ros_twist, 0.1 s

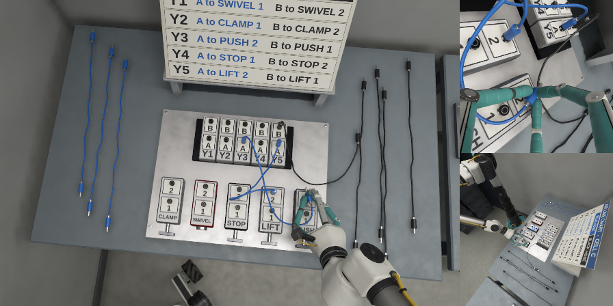R 132 -609 64, 60 -40 -70, -19 -91 36, 8, tips 0 -13 199, 6 3 197, -10 6 199. Base. Camera 148 -366 1083, 19 -15 -97, -64 -77 -1

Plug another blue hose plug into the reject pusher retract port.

twist: {linear: {x: -0.006, y: 0.004, z: -0.017}, angular: {x: 0.00, y: 0.00, z: 0.00}}
gripper: {position: 0.007}
thumb: {thumb_x: 0.000, thumb_y: -0.019, thumb_z: 0.004}
index: {index_x: 0.000, index_y: 0.000, index_z: 0.000}
middle: {middle_x: -0.013, middle_y: 0.016, middle_z: 0.004}
cmd_vel: {linear: {x: 0.000, y: 0.000}, angular: {z: 0.00}}
